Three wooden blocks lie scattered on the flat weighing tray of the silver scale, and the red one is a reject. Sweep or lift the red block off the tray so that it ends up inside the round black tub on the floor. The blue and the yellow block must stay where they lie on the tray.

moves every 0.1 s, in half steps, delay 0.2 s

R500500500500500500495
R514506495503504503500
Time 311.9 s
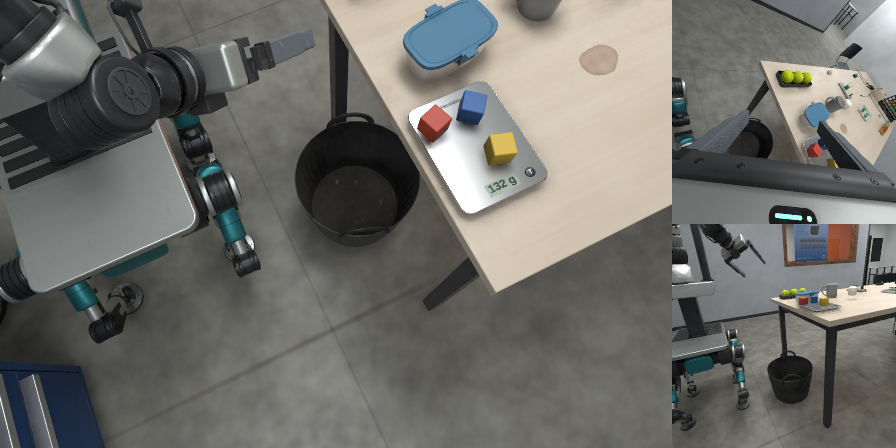C572 R472637361539561569589457487126e393530345

R538516485504512507494
R567530477508522511500
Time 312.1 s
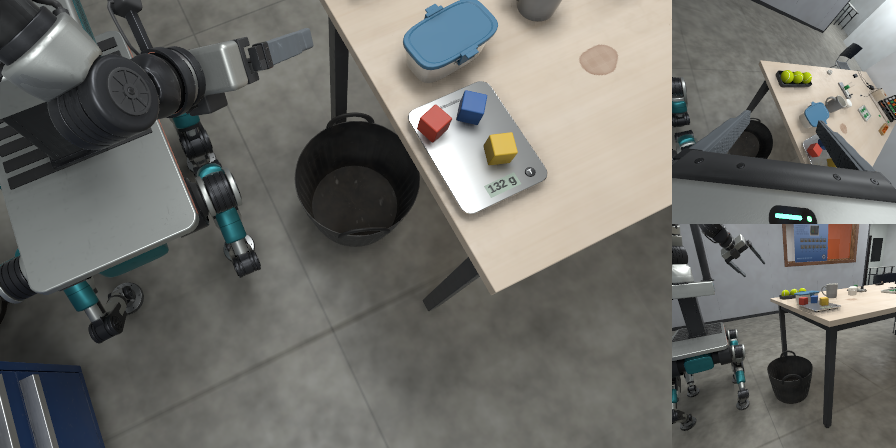C572 R473637360540561569590458485117e393530344

R588540470512530516493
R600546465515534519500
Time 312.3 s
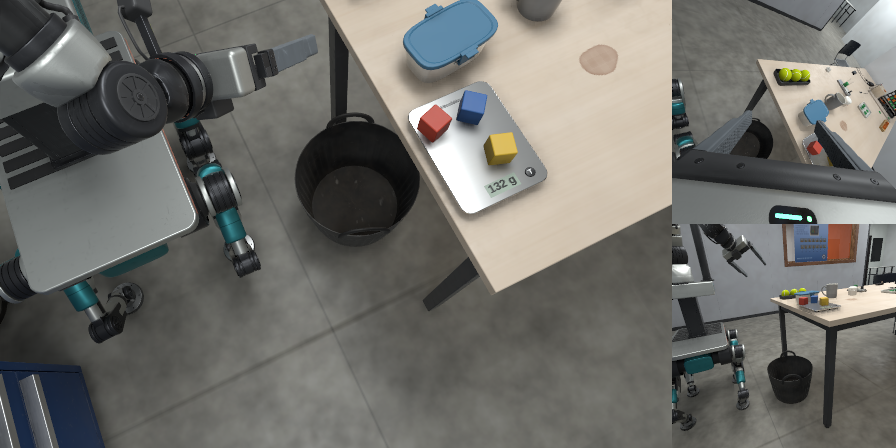C572 R478640358542560568590462478110e396532343

R607548463514536520493
R608550465514536520500
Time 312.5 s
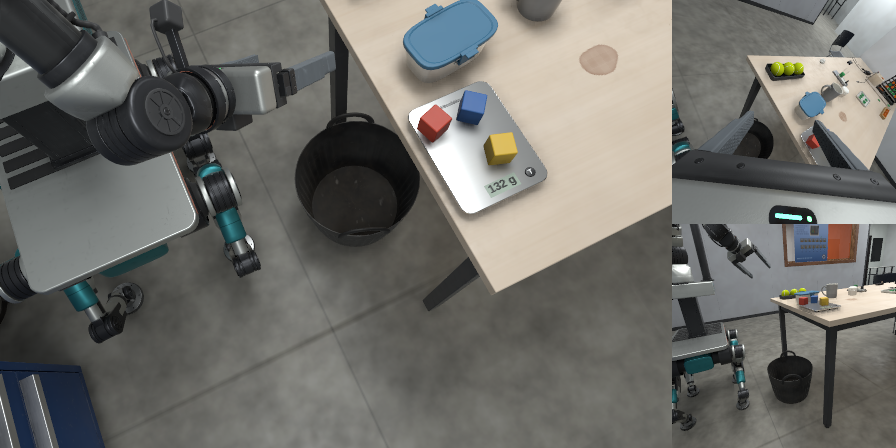C572 R485643356544560567590467471110e402537340

R609552466512536519493
R608554468515536519500
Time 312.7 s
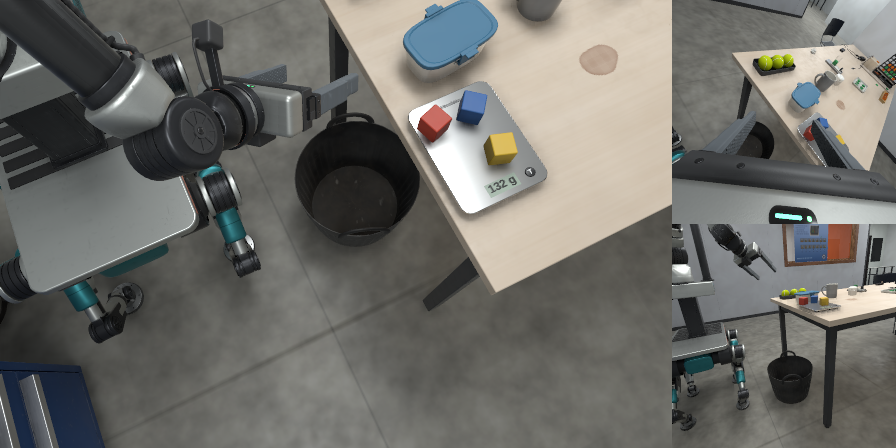C572 R496648352548560564587475458096e407541337

R609554472515538519496
R608556479514538520500
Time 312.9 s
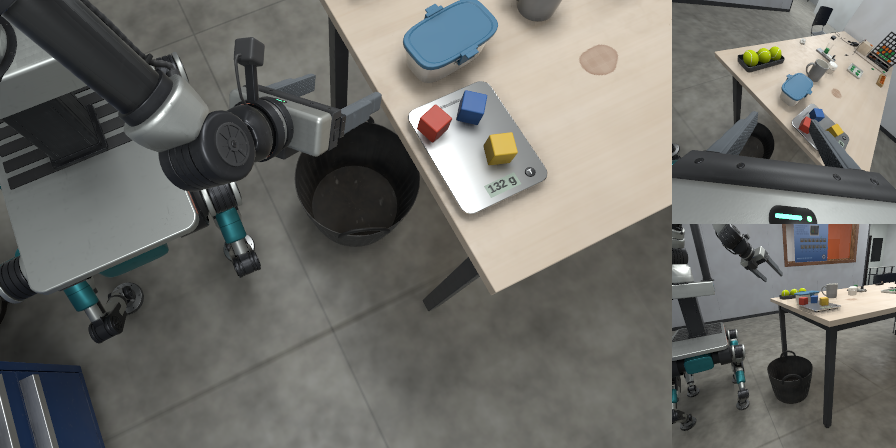C572 R503652350550560562585480451096e413547335

R605558485512536519500
R593556493511534517500
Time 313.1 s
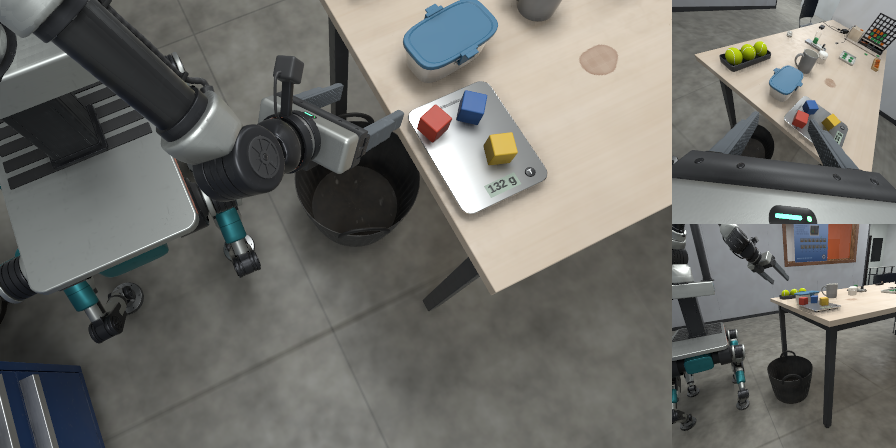C572 R512656348553560560580488441092e418552334

R578552505510530513500e546552513
R554538509507522510500
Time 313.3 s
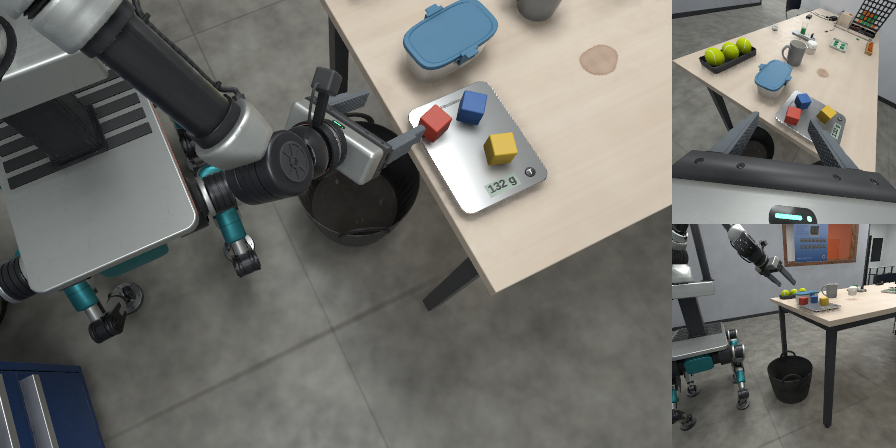C572 R520661347555561557574495433092e423558334

hold
hold
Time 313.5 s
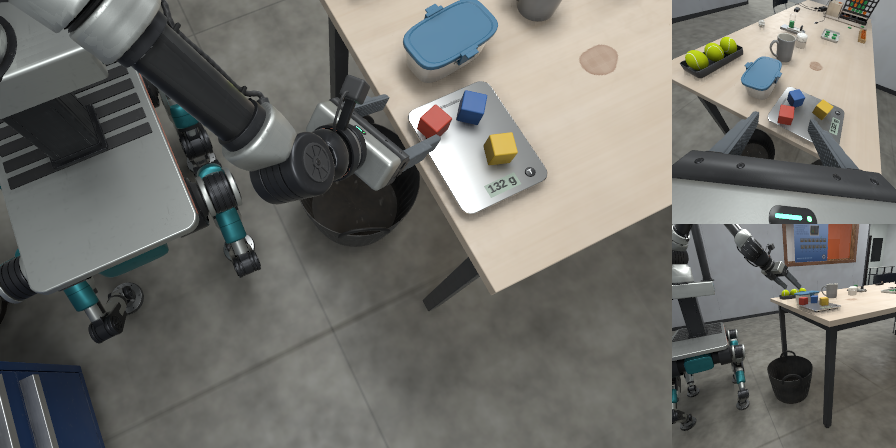C572 R526666348557562554569500428092e427562336

hold
hold
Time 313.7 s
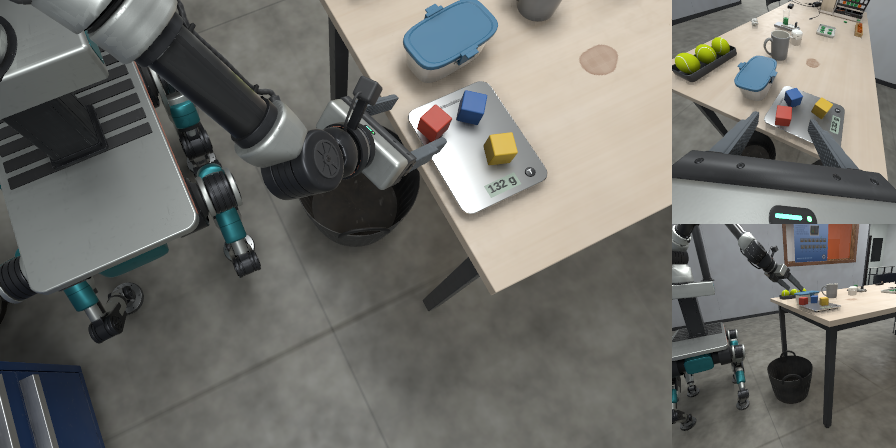C572 R527666348558562553568500427092e427563336

R517520514500500500481
R532542527500502500480
R547566543
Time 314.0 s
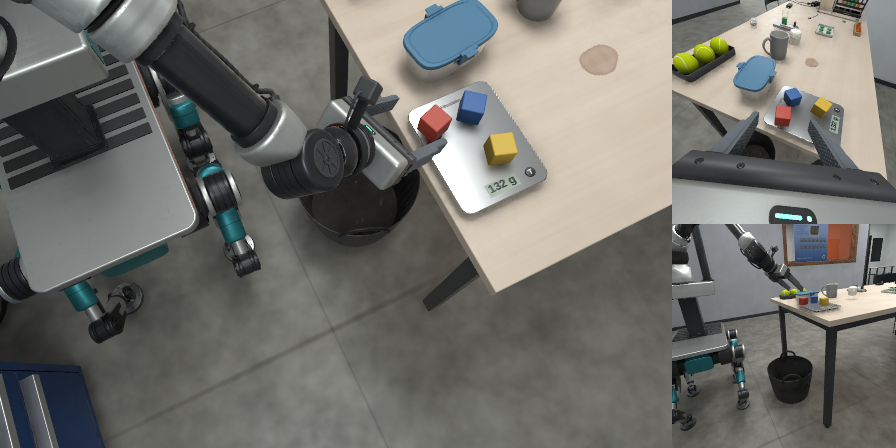C572 R527666348558562553568500426092e428563336

R553572546
R550568546
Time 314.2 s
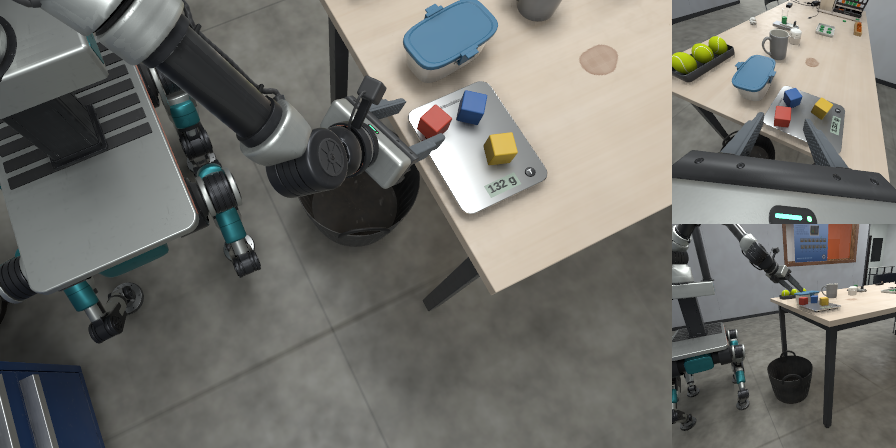C572 R530670350558562553568500426072e431567337

R546562539
R536548534
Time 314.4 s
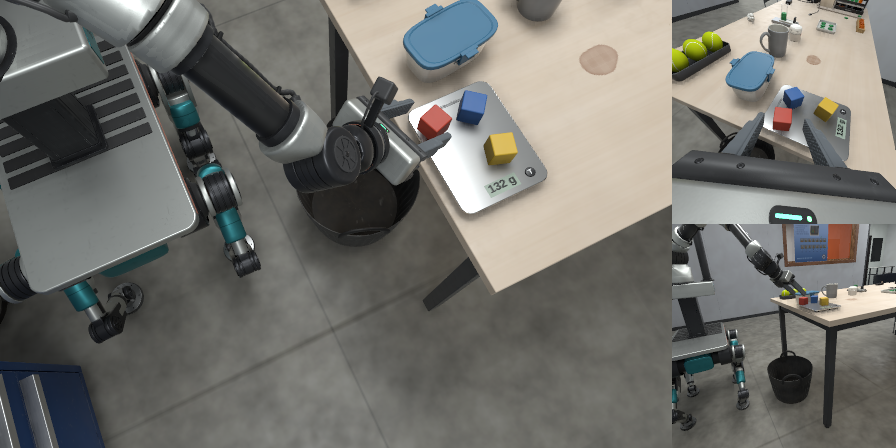C572 R536678355558562553567500426072e434573338

R528538526
R518522516
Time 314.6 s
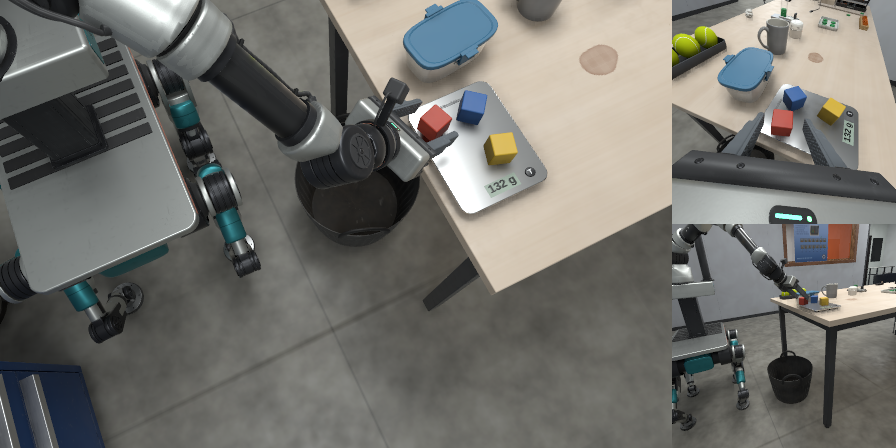C572 R539682357558562553567500426072e437578339

hold
hold
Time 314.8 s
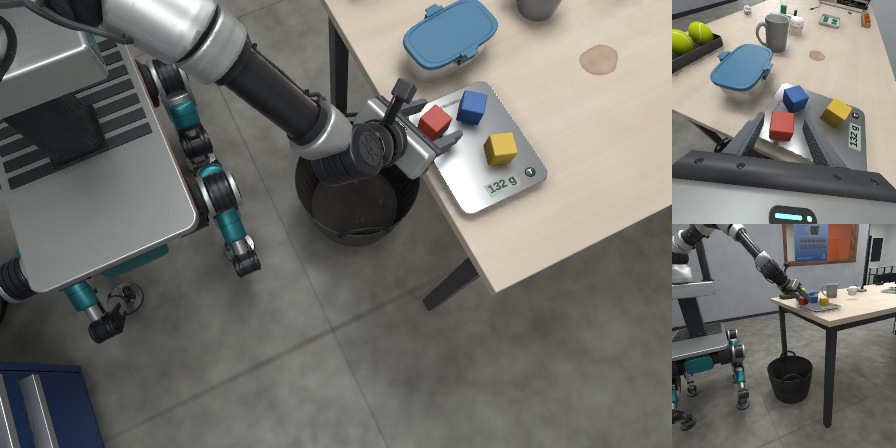C572 R541685360558562553567500426072e438581340

R500500500501500499460
R500500500500500500460
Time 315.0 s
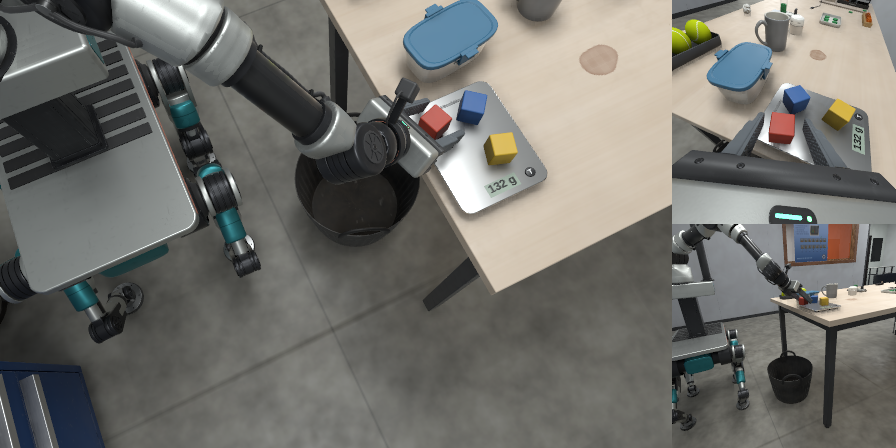C572 R542685360558562553567500426072e438582340

R500502500500500500460
R500500500500500500461
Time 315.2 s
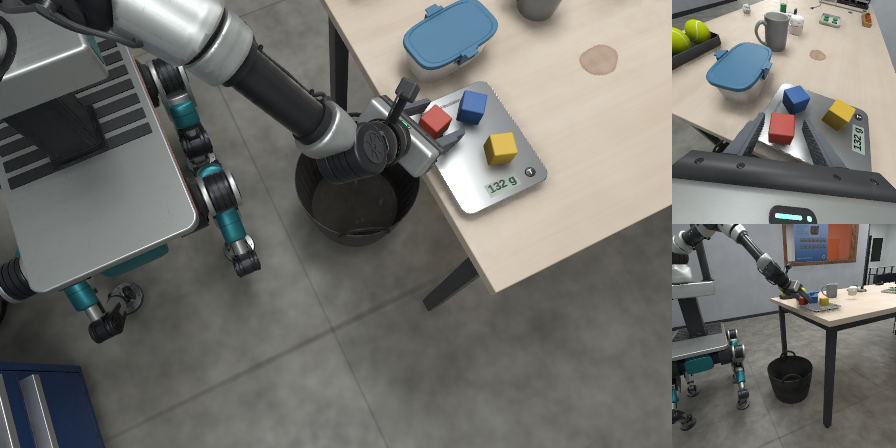C572 R542685360558561553567500426039e438582340

hold
hold
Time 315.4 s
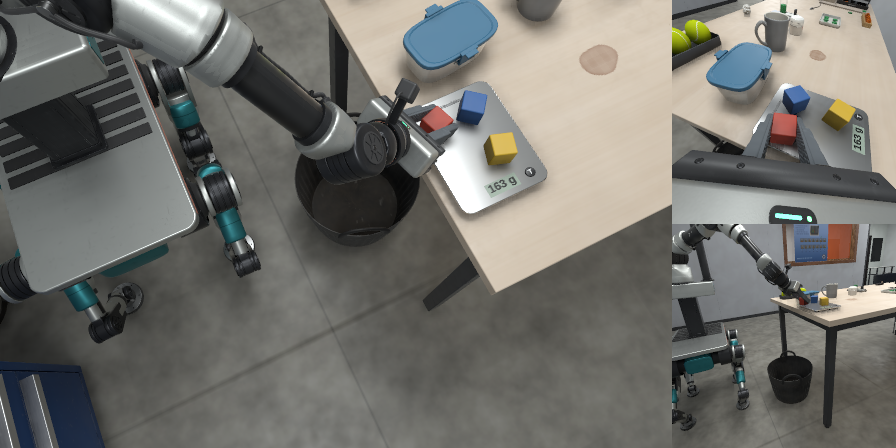C572 R542685360558562553567500426039e438582340

R500502500
Re489502469
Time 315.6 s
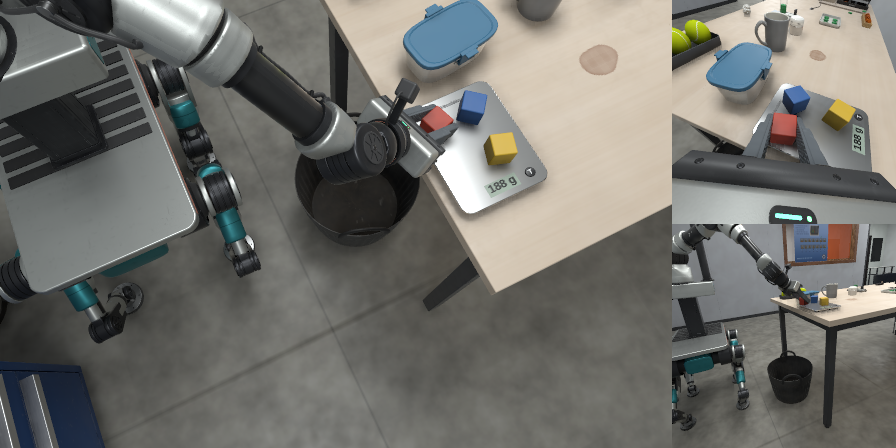C572 R542685360558561553567500426039e438582340

Re481506446
Re477514430
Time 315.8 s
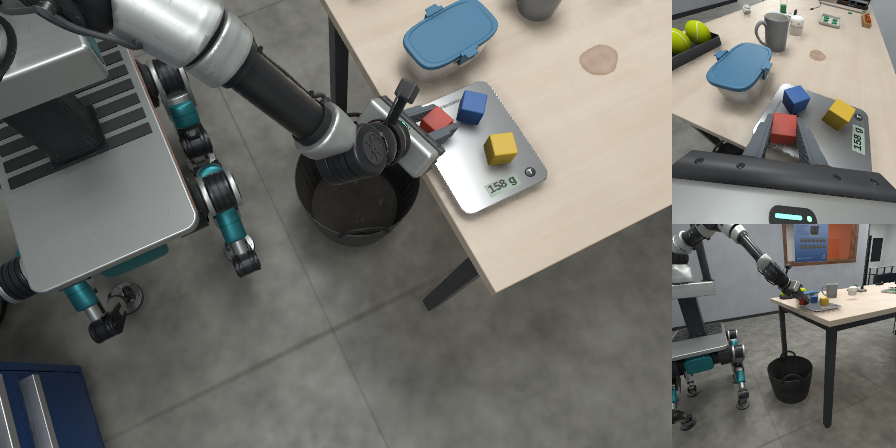C572 R542685360558561553567500426039e438582339

Re474518430
Re474522433
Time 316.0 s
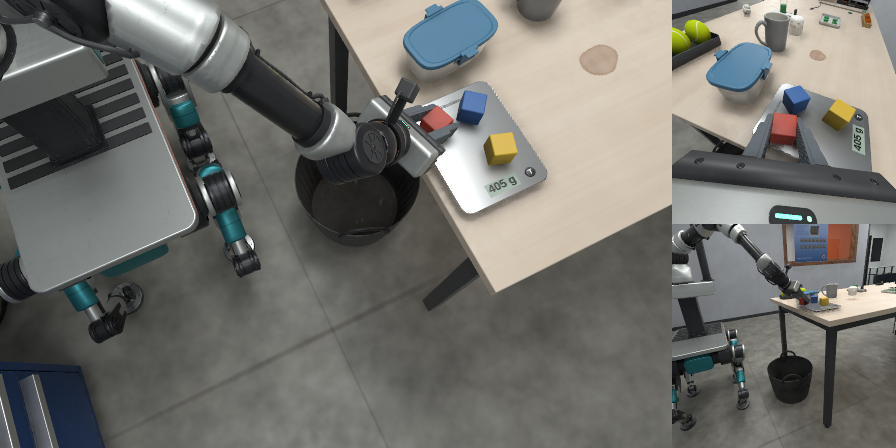C572 R542685360558561553567500426039e436583333

R500502500e475526437
Re477530442
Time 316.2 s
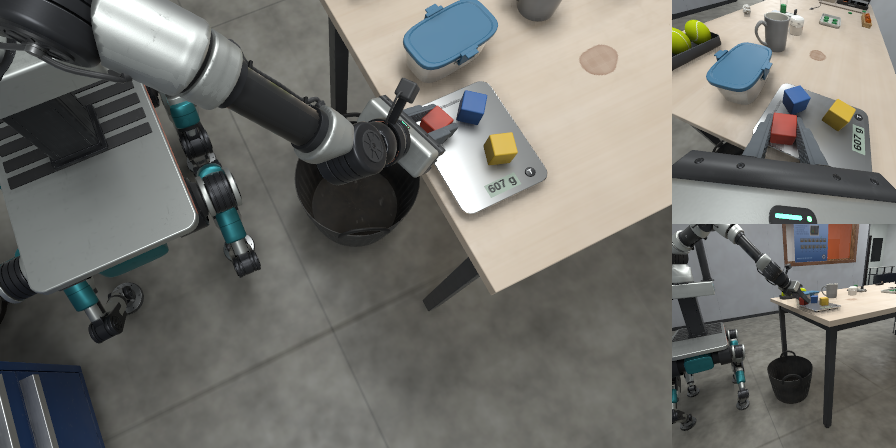C572 R542685360558562553567500426039e434584328

Re477530447
Re479532453
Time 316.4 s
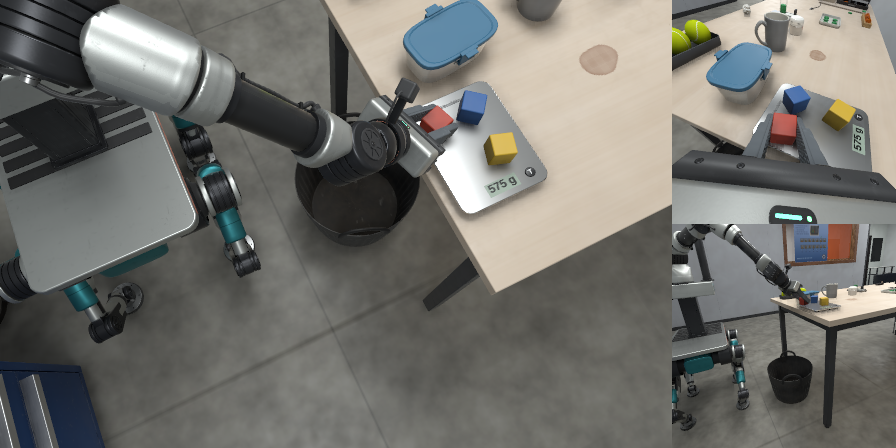C572 R542685360558562553567500426039e432586323

Re479534456
Re481534460
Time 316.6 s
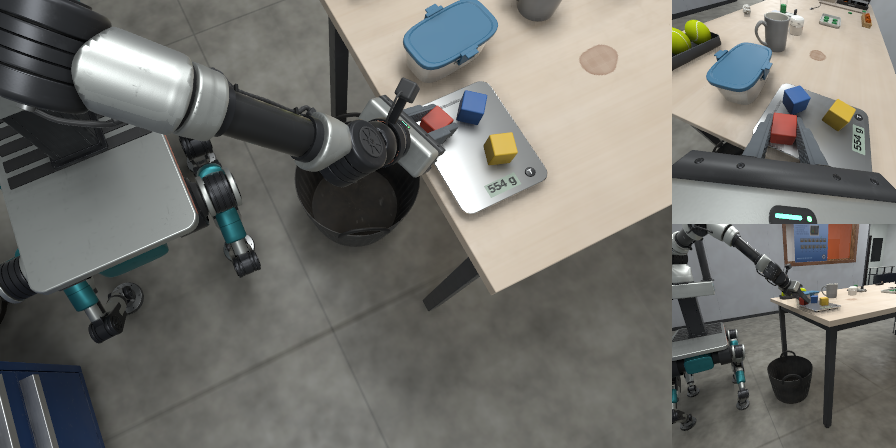C572 R542685360558562553567500426039e430589319

Re481534463
Re484532469
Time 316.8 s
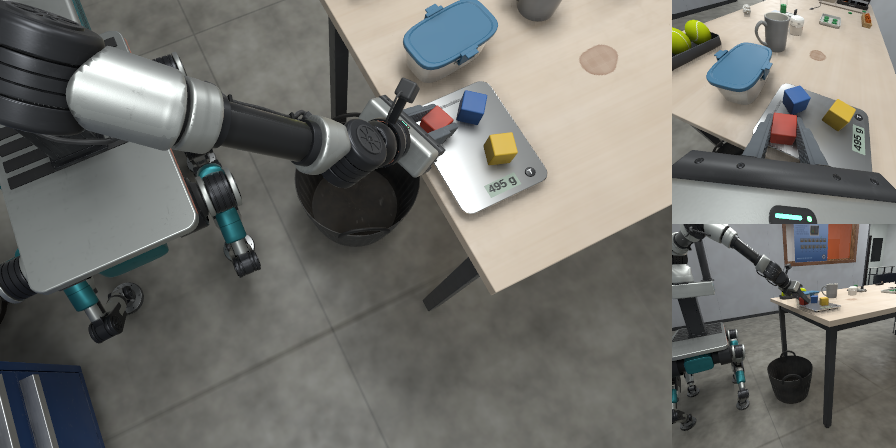C572 R542685360558561553567500426039e428592315

R500500500e484536469
Re483534471
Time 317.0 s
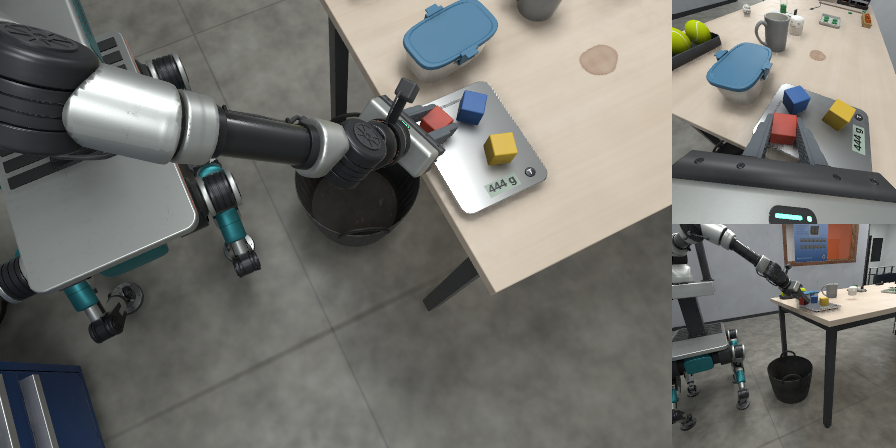C572 R542685360558561553567500426039e427594312

Re485538473
Re485536476
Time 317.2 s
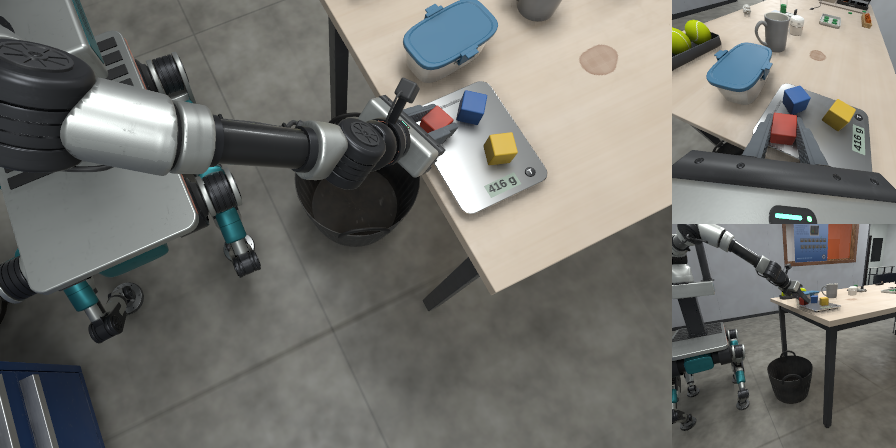C572 R542685360558562553567500426039e425597310

Re482538476
Re485538479
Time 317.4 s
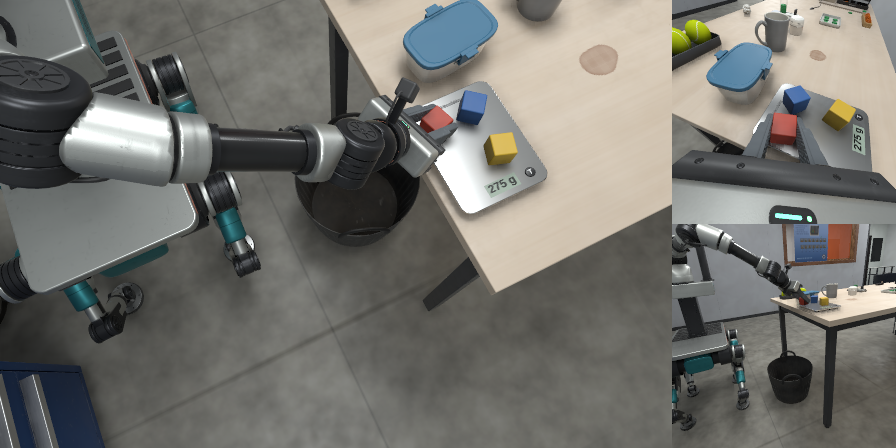C572 R542685360558562553567500426039e424600308

Re482540479
R500496500e483540480
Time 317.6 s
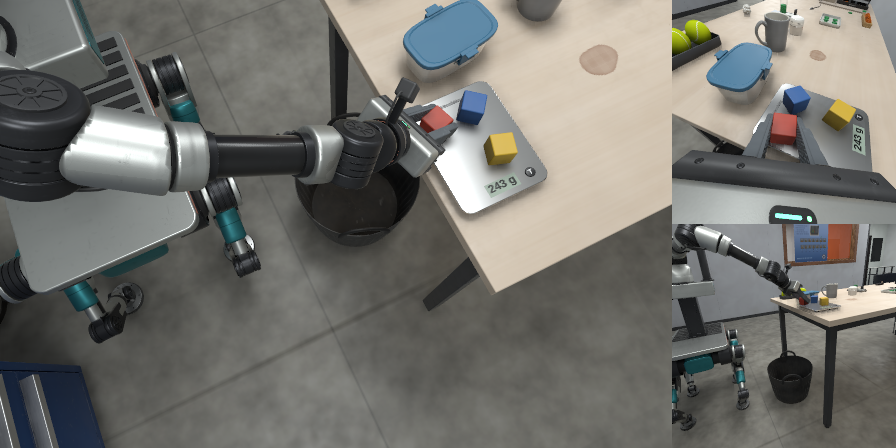C572 R542685360558562553567500426039e423603306

R500476500e486512486
R496448499e486474488
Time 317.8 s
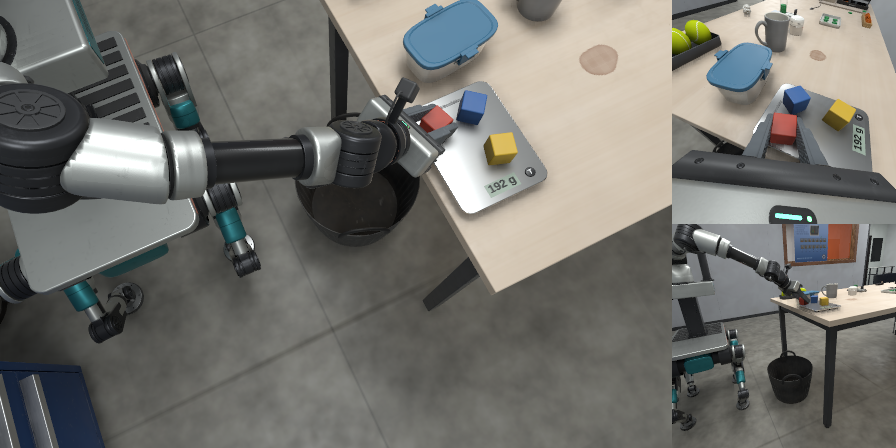C572 R542685360558562553567500426039e421607304

R482420501500502500500e478434486
R459406504499504501500e465404481
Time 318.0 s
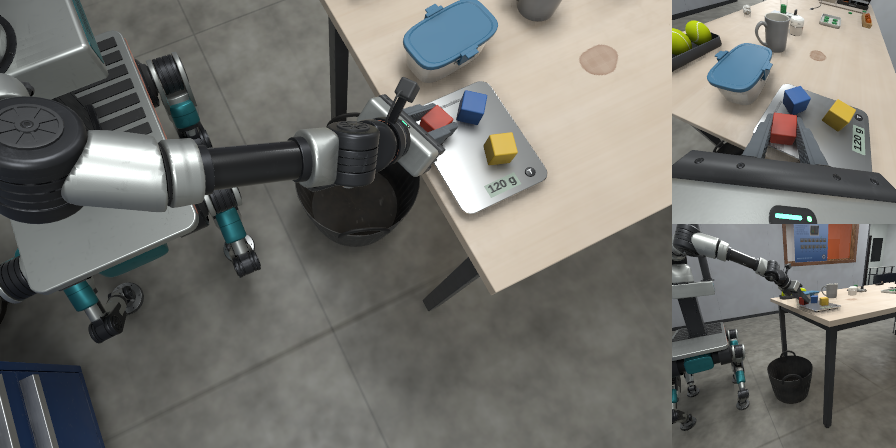C572 R542682360558561553567500426039e420606303

R425420506499508501500
R394448511497510503500
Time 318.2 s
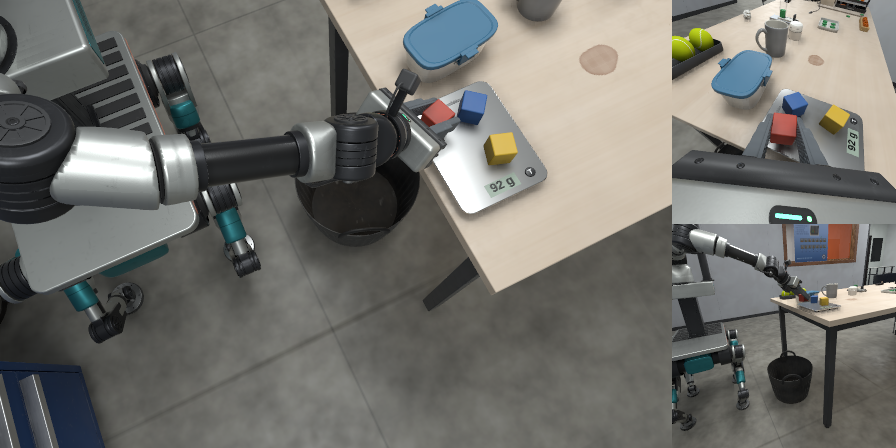C572 R540676360559561553567500425039e418599302

R371482514499512504500
R365508516499512504500
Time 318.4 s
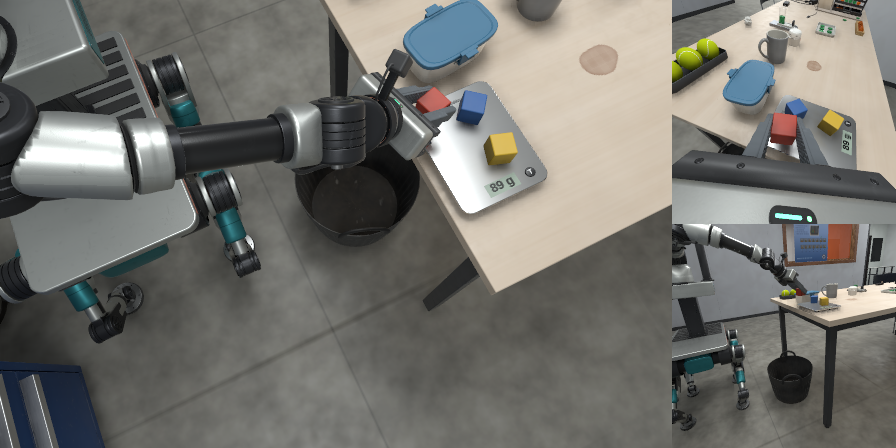C572 R534669361560562551565500424039e412588300

R372538521500512506500
R384564527500512506500
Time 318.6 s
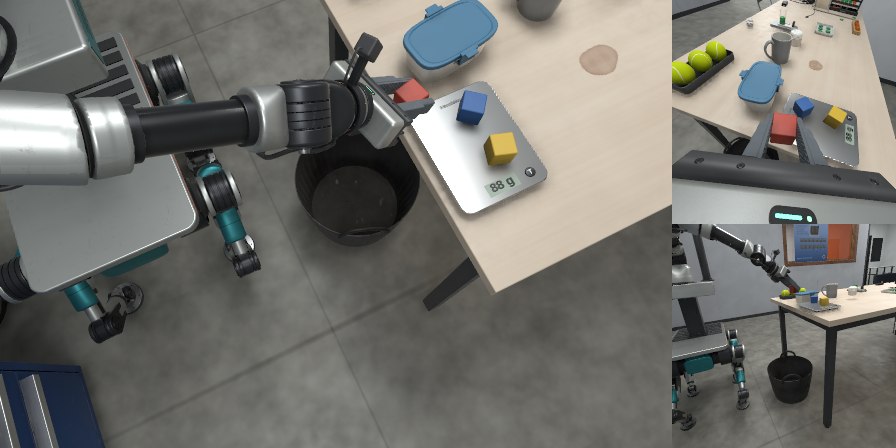C572 R520668363562563547561500421039e407579299

R403590530497514506500
R425608531497514506500e546494539
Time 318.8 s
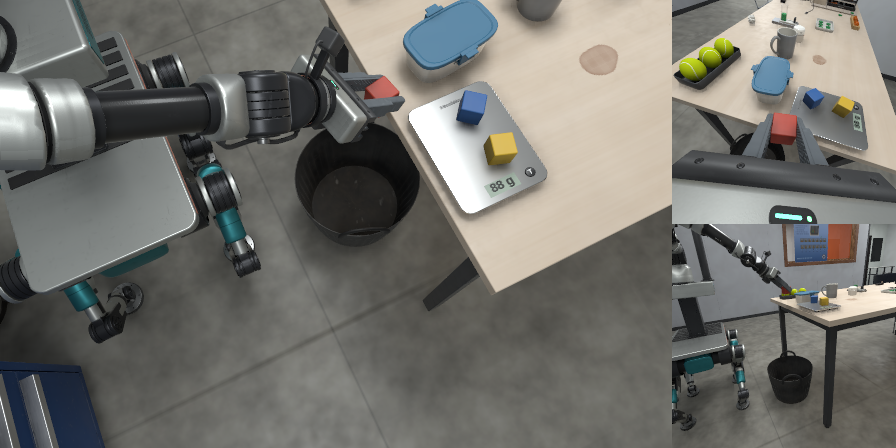C572 R510673365563564545558501418039e404574300

R447622532497514506500
R463630531497514506500
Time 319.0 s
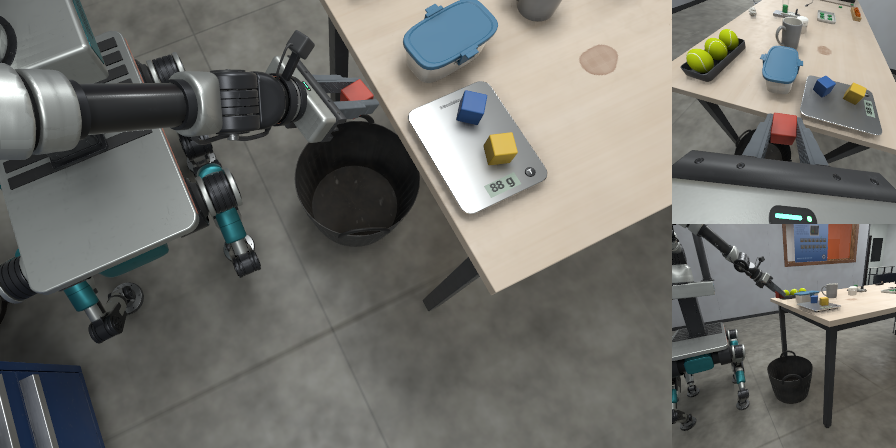C572 R504679367563565543555501417039e407573302

R474634531497516506500
R481636529496516504500
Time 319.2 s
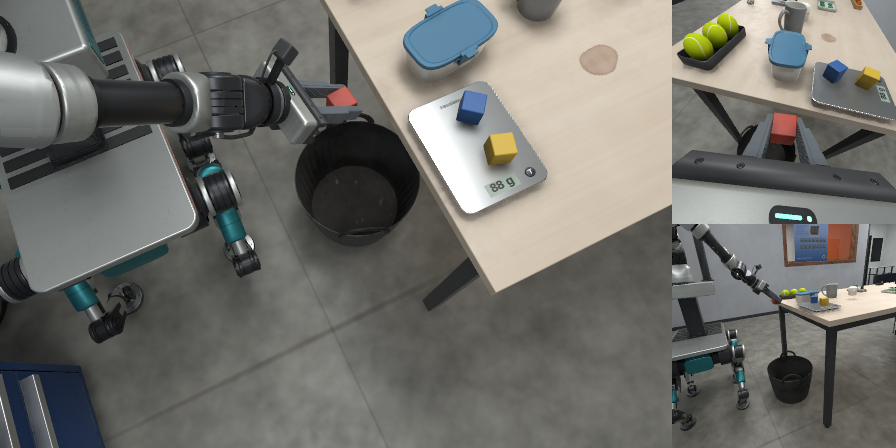C572 R500689370564566540552501414039e413577305

R490638527496514504500e576598544
R494640525496514504500e569608545
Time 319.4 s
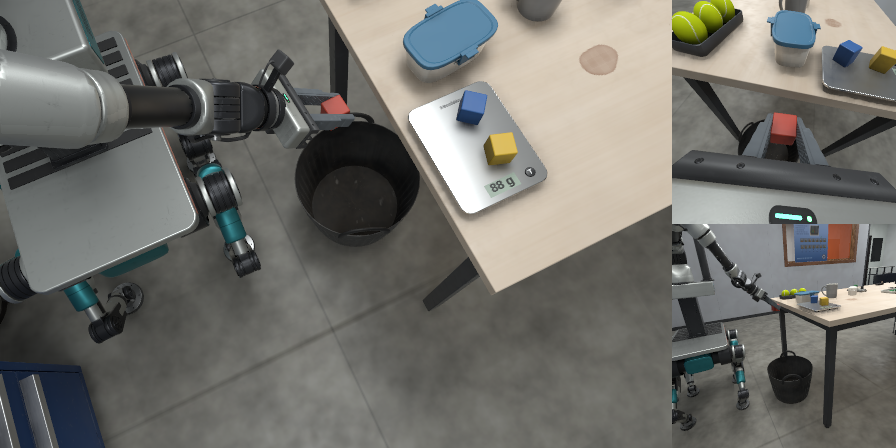C572 R498704373565567536547501412039e420584308

R500638525497514503500e561612549
R501638527497516503500e552622550
